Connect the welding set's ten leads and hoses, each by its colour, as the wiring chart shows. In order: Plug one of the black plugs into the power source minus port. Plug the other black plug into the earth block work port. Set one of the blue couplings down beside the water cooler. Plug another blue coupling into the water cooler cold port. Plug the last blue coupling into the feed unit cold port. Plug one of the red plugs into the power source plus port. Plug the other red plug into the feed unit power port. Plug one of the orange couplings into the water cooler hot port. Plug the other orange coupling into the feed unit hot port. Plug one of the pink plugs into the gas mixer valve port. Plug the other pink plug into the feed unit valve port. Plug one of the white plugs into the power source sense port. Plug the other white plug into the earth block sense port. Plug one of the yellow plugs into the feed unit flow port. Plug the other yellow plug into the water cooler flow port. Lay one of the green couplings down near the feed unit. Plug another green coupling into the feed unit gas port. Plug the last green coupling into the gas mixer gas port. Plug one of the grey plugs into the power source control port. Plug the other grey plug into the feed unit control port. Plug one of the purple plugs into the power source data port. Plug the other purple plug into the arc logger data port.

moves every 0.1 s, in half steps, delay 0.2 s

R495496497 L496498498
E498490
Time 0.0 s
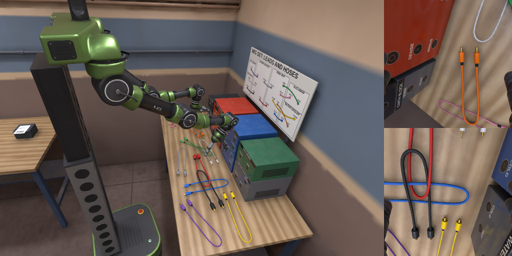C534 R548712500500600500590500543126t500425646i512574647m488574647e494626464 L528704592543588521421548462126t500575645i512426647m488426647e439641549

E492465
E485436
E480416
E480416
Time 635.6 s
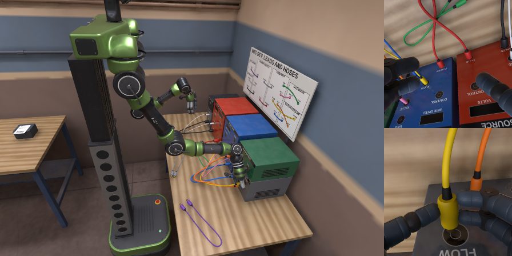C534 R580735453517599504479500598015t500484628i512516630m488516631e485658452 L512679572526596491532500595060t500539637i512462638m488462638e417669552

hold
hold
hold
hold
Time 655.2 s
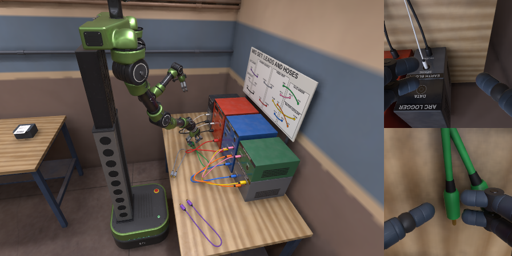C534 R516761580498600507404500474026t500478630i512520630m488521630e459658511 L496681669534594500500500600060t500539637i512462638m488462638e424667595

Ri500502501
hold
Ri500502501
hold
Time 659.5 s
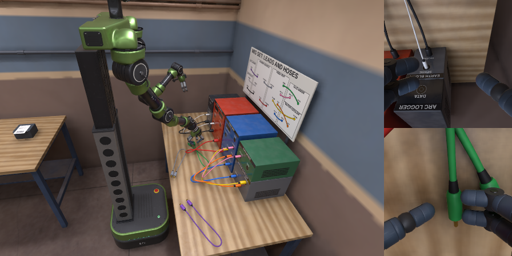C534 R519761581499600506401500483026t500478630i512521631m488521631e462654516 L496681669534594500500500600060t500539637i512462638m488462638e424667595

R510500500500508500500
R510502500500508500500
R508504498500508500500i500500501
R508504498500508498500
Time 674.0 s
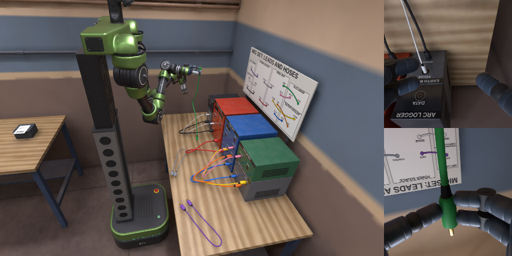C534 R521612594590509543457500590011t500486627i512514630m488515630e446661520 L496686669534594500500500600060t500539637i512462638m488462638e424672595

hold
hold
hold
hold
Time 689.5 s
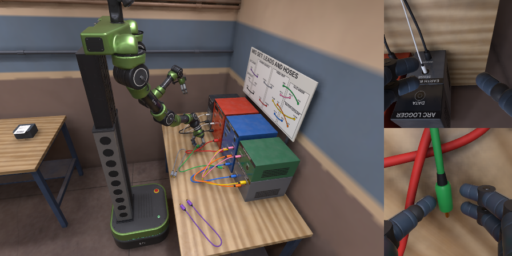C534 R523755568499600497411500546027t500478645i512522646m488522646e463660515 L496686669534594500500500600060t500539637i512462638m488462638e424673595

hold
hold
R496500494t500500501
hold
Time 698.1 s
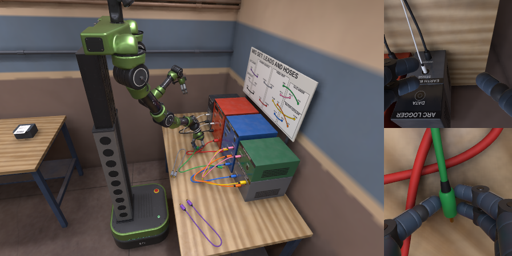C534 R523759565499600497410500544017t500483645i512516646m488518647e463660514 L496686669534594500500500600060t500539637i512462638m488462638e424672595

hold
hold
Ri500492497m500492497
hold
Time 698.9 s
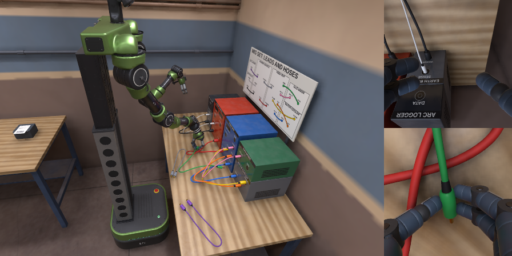C534 R523759565499600497410500544012t500486644i512514645m488515646e463660514 L496686669534594500500500600060t500539637i512462638m488462638e424672595

R496482494506500498500
R494466492514502495500
R491450488520502491500
R487434485526504489500
R483424481529504485500
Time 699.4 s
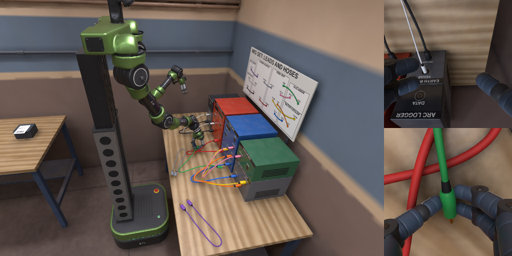C534 R522756565501600501410500544012t500486644i512514645m488515646e458665507 L496686669534594500500500600060t500539637i512462638m488462638e424673595

R481420481533506483500
R479418481535506482500
R479420483535506482500
R479420485535506482500
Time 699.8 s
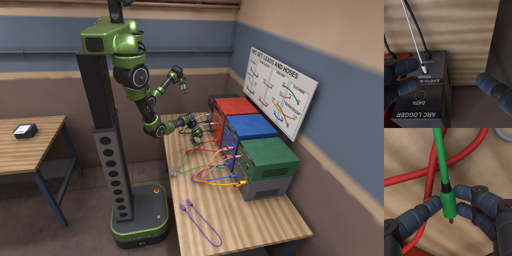C534 R520745563509598517411500546012t500486644i512514645m488515646e448671492 L496686669534594500500500600060t500539637i512462638m488462638e424672595

R479418485533506481500
R479414487533508481500
R477412487533508481500
R478408489533510481500
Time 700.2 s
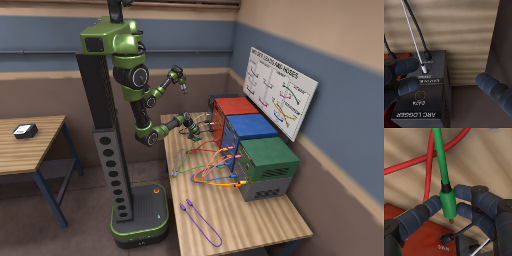C534 R518732561519592534413500549012t500486644i512514645m488515646e439674480 L496686669534594500500500600060t500539637i512462638m488462638e424672595

R478406489531512481500
R478402491529514481500
R478400493529514481500
R480398495529514479500
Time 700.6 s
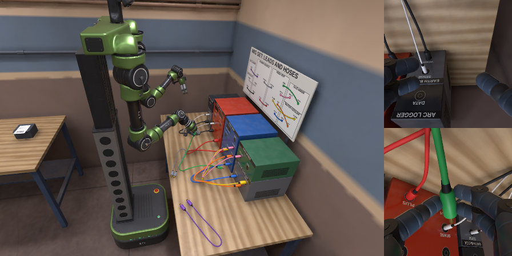C534 R514717560531582548416500554012t500486644i512514645m488515646e432674471 L496686669534594500500500600060t500539637i512462638m488462638e424672595

R480398495529514479500
R480396495529516479500
R480396497527516479500
R482396497525516479500
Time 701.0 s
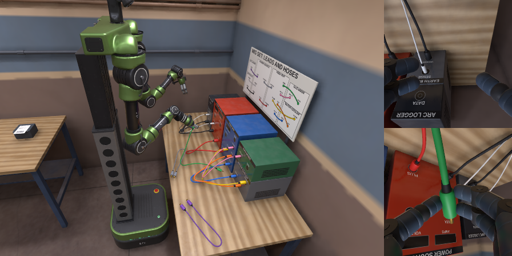C534 R512701560544569557421500561012t500486644i512514645m488515646e428674464 L496686669534594500500500600060t500539637i512462638m488462638e424672595

R488394499523516479500
R492394500521518479500
R496392500521520479500
R500394502519520481500
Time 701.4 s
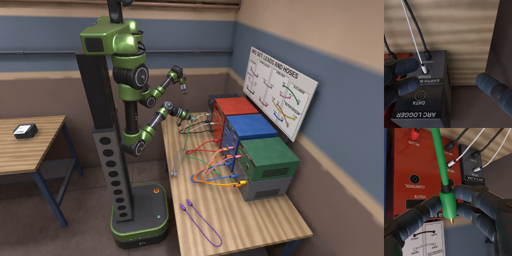C534 R510684559557555561427500568012t500486644i512514645m488515646e428673462 L496686669534594500500500600060t500539637i512462638m488462638e424672595

R504394502517520481500
R508394502517520481500
R508394502515522481500
R508396502515522481500
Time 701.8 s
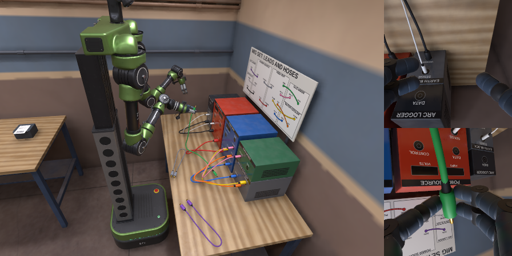C534 R510667560568542559434500575012t500486644i512514645m488515646e431674466 L496686669534594500500500600060t500539637i512462638m488462638e424672595

R508396502513522481500
R510396502513520481500
R512396499511520482500
R516394497511518482500
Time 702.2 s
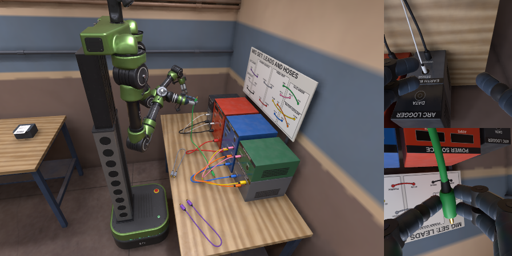C534 R512650560579530553444500583012t500486644i512514645m488515646e434674475 L496686669534594500500500600060t500539637i512462638m488462638e424672595

R518394495509518484500
R520394495507516486500
R524396493507516488500
R526396491505514488500
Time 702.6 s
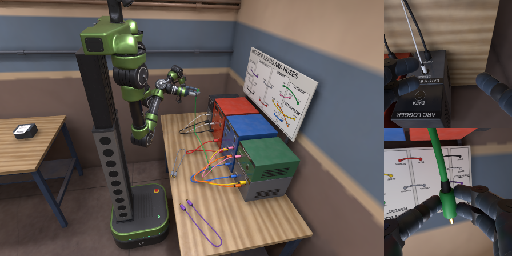C534 R515633560586519547452500588012t500486644i512514645m488515646e438673486 L496686669534594500500500600060t500539637i512462638m488462638e424672595

R526396489506512490500
R526398489506512490500
R524404489504512490500
R522414491504510492500
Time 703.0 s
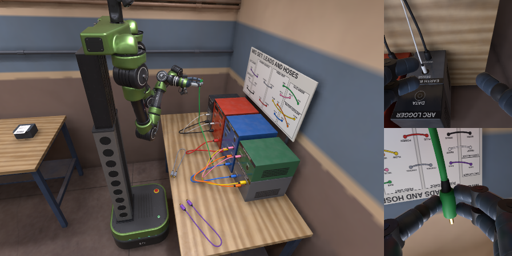C534 R520616560590513541459500591012t500486644i512514645m488515646e443671498 L496686669534594500500500600060t500539637i512462638m488462638e424672595

R516432491504508494500
R512452491
R506472494502504496500
hold
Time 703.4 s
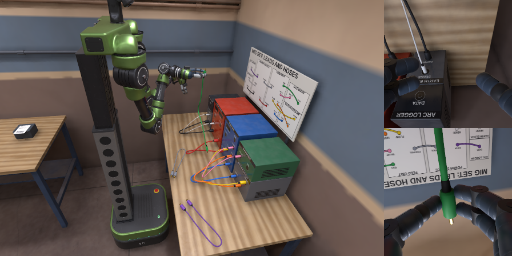C534 R524603558593509536464500593012t500486644i512514645m488515646e447667507 L496686669534594500500500600060t500539637i512462638m488462638e424672595

hold
hold
hold
hold
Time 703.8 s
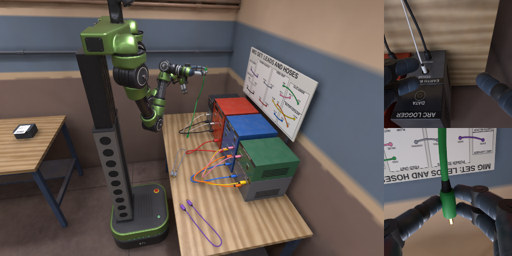C534 R524601558594507535465500594012t500486644i512514645m488515646e447667508 L496686669534594500500500600060t500539637i512462638m488462638e424672595

hold
hold
hold
hold
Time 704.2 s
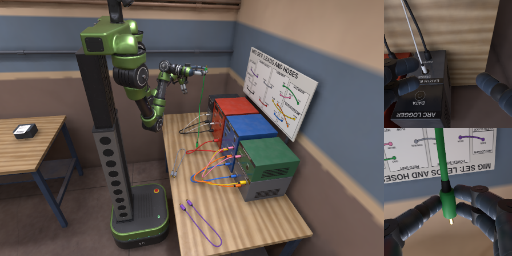C534 R524601558594507535465500594012t500486644i512514645m488515646e447667508 L496686669534594500500500600060t500539637i512462638m488462638e424672595

hold
hold
hold
hold
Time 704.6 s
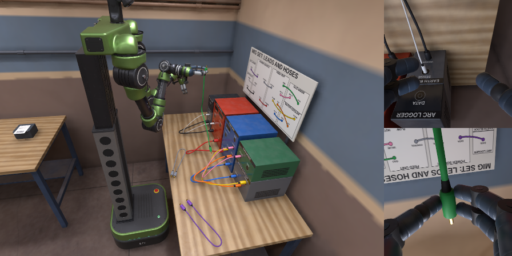C534 R524601558594507535465500594012t500486644i512514645m488515646e447667508 L496686669534594500500500600060t500539637i512462638m488462638e424672595

hold
hold
hold
hold
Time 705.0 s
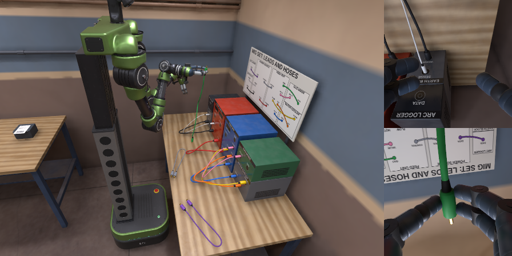C534 R524601558594507535465500594012t500486644i512514645m488515646e447667508 L496686669534594500500500600060t500539637i512462638m488462638e424672595

hold
hold
hold
hold
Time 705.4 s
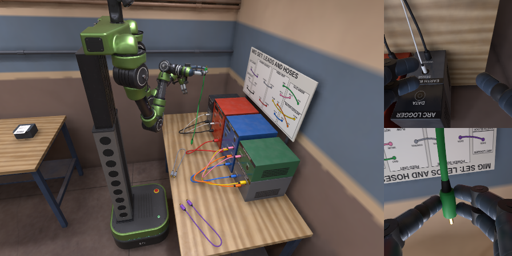C534 R524601558594507535465500594012t500486644i512514645m488515646e447667508 L496686669534594500500500600060t500539637i512462638m488462638e424672595

hold
hold
hold
hold
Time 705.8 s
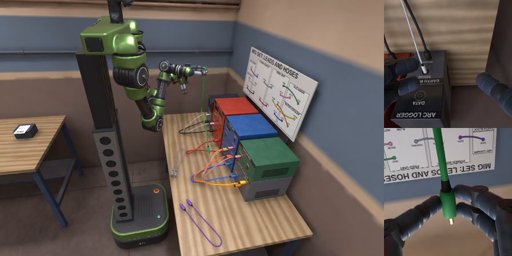C534 R524601558594507535465500594012t500486644i512514645m488515646e447667508 L496686669534594500500500600060t500539637i512462638m488462638e424672595

hold
hold
hold
hold
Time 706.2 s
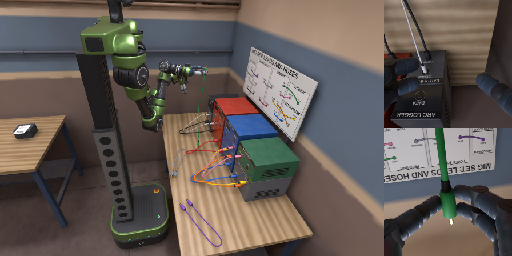C534 R524601558594507535465500594012t500486644i512514645m488515646e447667508 L496686669534594500500500600060t500539637i512462638m488462638e424672595

hold
hold
hold
hold
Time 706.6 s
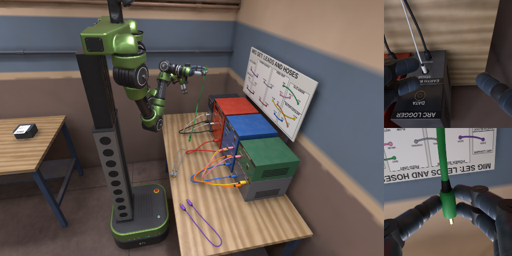C534 R524601558594507535465500594012t500486644i512514645m488515646e447667508 L496686669534594500500500600060t500539637i512462638m488462638e424672595

hold
hold
hold
hold
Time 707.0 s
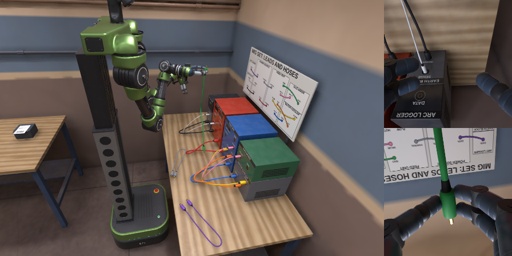C534 R524601558594507535465500594012t500486644i512514645m488515646e447667508 L496686669534594500500500600060t500539637i512462638m488462638e424672595

hold
R502492494
R508482492
R517464485500504498500
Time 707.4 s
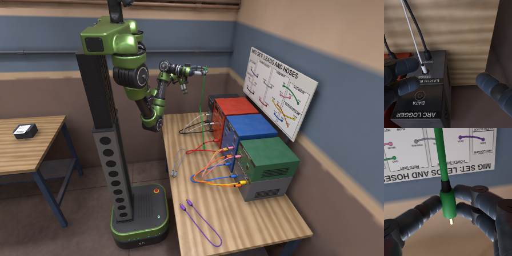C534 R524601558594507535465500594012t500486644i512514645m488515646e447667508 L496686669534594500500500600060t500539637i512462638m488462638e424672595

R527446479500506498500
R537428472500510498500
R545416468502510496500
R548410462502512496500
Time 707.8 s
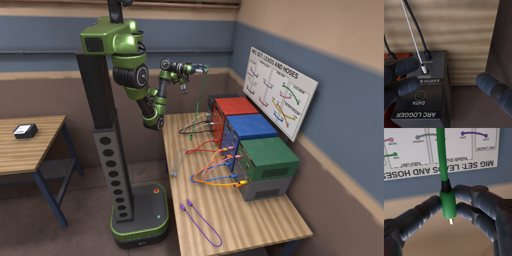C534 R528595556594506533467500594012t500486644i512514645m488515646e452664514 L496686669535594500500500600060t500539637i512462638m488462638e424672595

R548410454502512496500
R548414444502512496500
R547418436502510496500
R545426426500510496500
